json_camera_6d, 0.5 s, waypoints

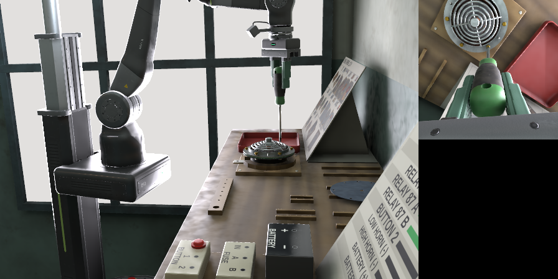R 197 -155 1287, 4 97 23, -51 -18 84, 31. Base. Camera 378, -4 -97 -23
{"arm": {"position": [0.197, -0.155, 1.287], "rotation": [-0.857, 0.154, -0.491, -0.513, -0.177, 0.840], "gripper": 0.031}, "base": [0.000, 0.000, 0.000]}

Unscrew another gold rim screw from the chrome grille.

{"arm": {"position": [0.194, -0.151, 1.290], "rotation": [0.033, 0.230, -0.973, -0.999, 0.048, -0.023], "gripper": 0.021}, "base": [0.000, 0.000, 0.000]}
